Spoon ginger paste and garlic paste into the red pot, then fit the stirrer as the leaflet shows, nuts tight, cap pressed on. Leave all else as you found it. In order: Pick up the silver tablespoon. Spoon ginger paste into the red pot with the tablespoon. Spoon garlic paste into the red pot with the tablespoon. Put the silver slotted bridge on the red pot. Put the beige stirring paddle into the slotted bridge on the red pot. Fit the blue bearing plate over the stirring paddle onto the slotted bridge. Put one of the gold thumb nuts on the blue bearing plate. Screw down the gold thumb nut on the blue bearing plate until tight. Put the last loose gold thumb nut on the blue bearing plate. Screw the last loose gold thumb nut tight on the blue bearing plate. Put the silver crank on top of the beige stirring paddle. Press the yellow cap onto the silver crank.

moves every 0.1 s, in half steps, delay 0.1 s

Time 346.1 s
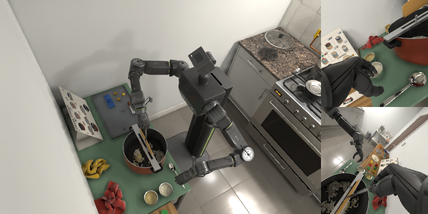C553 R499803437500600500540500409000t513534604i514546605m506538553r492536547l481535543e481772531 L556871387489597521588500548035t513485605i518437605m503437605r490436602l476434592e653830413

hold
hold
hold
hold
hold
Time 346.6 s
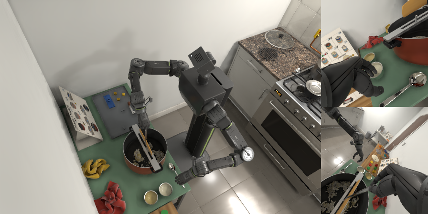C553 R499803437500600500540500409000t513534604i514546605m506538553r492536547l481535543e481772531 L556871387489597521588500548035t513485605i518437605m503437605r490436602l476434592e653830413

hold
hold
hold
hold
hold
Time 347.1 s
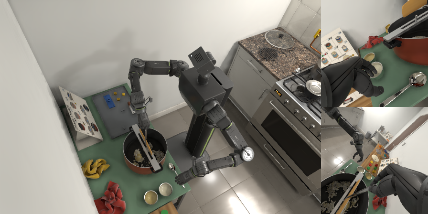C553 R499803437500600500540500409000t513534604i514546605m506538553r492536547l481535543e481772531 L556871387489597521588500548035t513485605i518437605m503437605r490436602l476434592e653830413

hold
hold
hold
hold
hold
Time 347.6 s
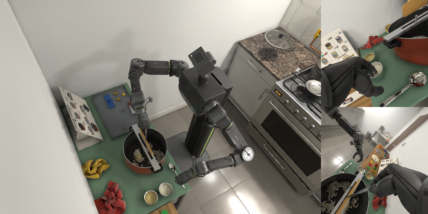C553 R499803437500600500540500409000t513534604i514546605m506538553r492536547l481535543e481772531 L556871387489597521588500548035t513485605i518437605m503437605r490436602l476434592e653830413

hold
hold
hold
hold
hold
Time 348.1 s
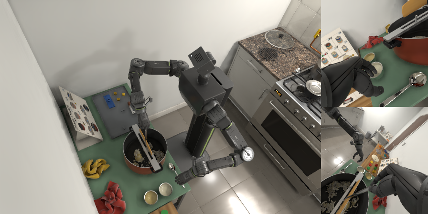C553 R499803437500600500540500409000t513534604i514546605m506538553r492536547l481535543e481772531 L556871387489597521588500548035t513485605i518437605m503437605r490436602l476434592e653830413

hold
hold
hold
hold
hold
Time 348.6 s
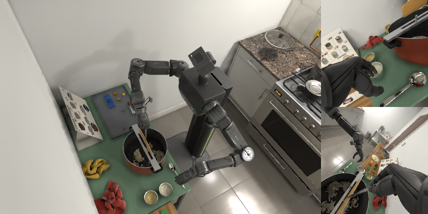C553 R499803437500600500540500409000t513534604i514546605m506538553r492536547l481535543e481772531 L556871387489597521588500548035t513485605i518437605m503437605r490436602l476434592e653830413

hold
hold
hold
hold
hold
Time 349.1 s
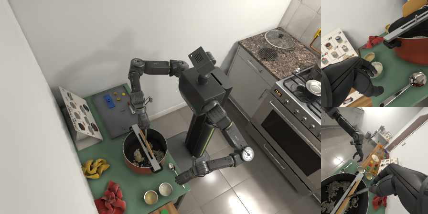C553 R499803437500600500540500409000t513534604i514546605m506538553r492536547l481535543e481772531 L556871387489597521588500548035t513485605i518437605m503437605r490436602l476434592e653830413

hold
R500500504
R499502503
R501506502
R501508502500498500500
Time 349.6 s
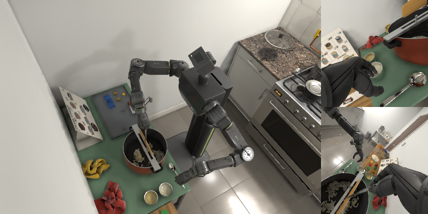C553 R498803437500600500540500409000t513534604i514546605m506538553r492536547l481535543e481772531 L556871387489597521588500548035t513485605i518437605m503437605r490436602l476434592e653830413

R501510502
R501510502
R501510502
R502510503
R500510504500498500500
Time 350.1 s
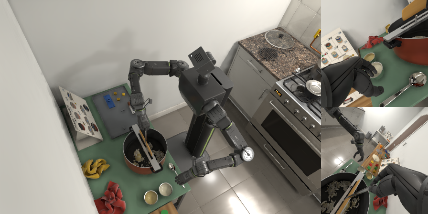C553 R498806437500600500541500409000t513534604i514546605m506538553r492536547l481535543e481773531 L556871387489597521588500548035t513485605i518437605m503437605r490436602l476434592e653830413

R500510504
R499510503e500500500
R501508502
R503508501
R503506501
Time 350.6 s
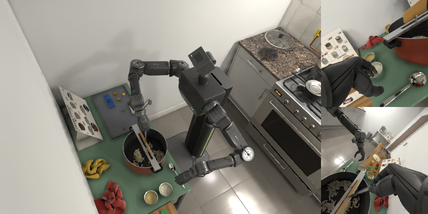C553 R498809437500600500542500409000t513534604i514546605m506538553r492536547l481535543e480774531 L556871387489597521588500548035t513485605i518437605m503437605r490436602l476434592e653830413

R501504502500498500500
hold
hold
hold
hold
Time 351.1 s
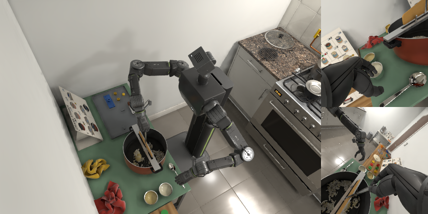C553 R498809437500600500543500410000t513534604i514546605m506538553r492536547l481535543e480774530 L556871387489597521588500548035t513485605i518437605m503437605r490436602l476434592e653830413

hold
R502498503
hold
hold
hold
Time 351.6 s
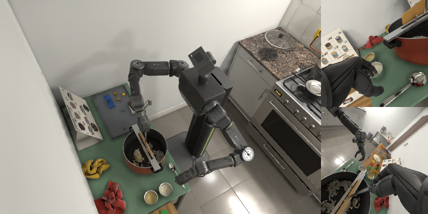C553 R498810437500600500543500410000t513534604i514546605m506538553r492536547l481535543e480774530 L556871387489597521588500548035t513485605i518437605m503437605r490436602l476434592e653830413

hold
hold
hold
hold
hold
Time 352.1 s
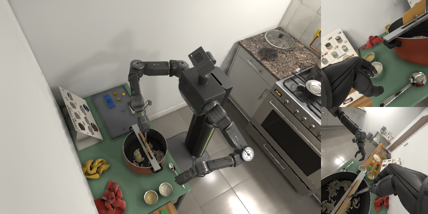C553 R498810437500600500543500410000t513534604i514546605m506538553r492536547l481535543e480774530 L556871387489597521588500548035t513485605i518437605m503437605r490436602l476434592e653830413

hold
hold
hold
hold
hold
